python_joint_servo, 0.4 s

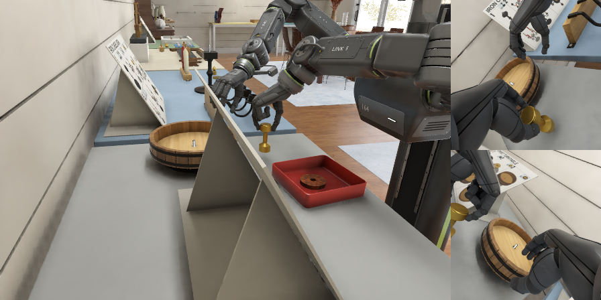R joints -41 144 35 116 43 -12 84, 550 -90 108, 27 21 -94, 74 58 34, 40, tips 13 13 105, 18 65 105, 4 65 105, -10 65 102, -23 68 92. L joints 114 36 -103 118 74 -63 65, 482 33 92, 0 0 -100, -91 42 0, 15, tips 13 -18 104, 12 -55 105, 5 -38 53, -8 -35 47, -18 -35 43. Torso joints 540. Base. Camera 758 753 366, -22 -89 -41, -97 23 1
right.servo_j([-0.711, 2.507, 0.611, 2.018, 0.751, -0.205, 1.466])
right.gripper.move(0.040)
right.move_thumb(0.013, 0.013, 0.105)
right.move_index(0.018, 0.065, 0.105)
right.move_middle(0.004, 0.065, 0.105)
right.move_ring(-0.010, 0.065, 0.102)
right.move_little(-0.023, 0.068, 0.092)
left.servo_j([1.982, 0.622, -1.794, 2.068, 1.293, -1.100, 1.132])
left.gripper.move(0.015)
left.move_thumb(0.013, -0.018, 0.104)
left.move_index(0.012, -0.055, 0.105)
left.move_middle(0.005, -0.038, 0.053)
left.move_ring(-0.008, -0.035, 0.047)
left.move_little(-0.018, -0.035, 0.043)
torso.move(0.540)
base.move(0.000, 0.000, 0.000)

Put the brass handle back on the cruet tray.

right.move_index(0.017, 0.066, 0.105)
right.move_middle(0.004, 0.066, 0.106)
left.servo_j([2.043, 0.608, -1.744, 2.003, 1.408, -1.148, 1.070])
left.gripper.move(0.000)
left.move_thumb(0.014, -0.037, 0.099)
left.move_index(0.015, -0.037, 0.099)
left.move_ring(-0.008, -0.034, 0.048)
